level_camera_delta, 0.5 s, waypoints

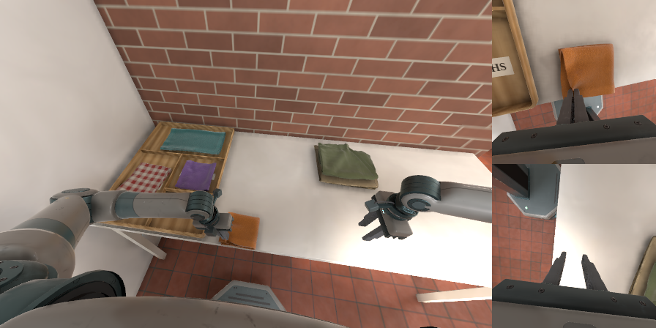R 423 636 222, 0 100 0, 14 0 99, 39. L -84 735 237, 20 98 -3, 97 -20 -14, 3. Base. Head 8 50. Camera 1577, 0 77 64, 100 0 0

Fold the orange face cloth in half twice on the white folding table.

R500500500500499501500 L497505499498500487497 B500500500
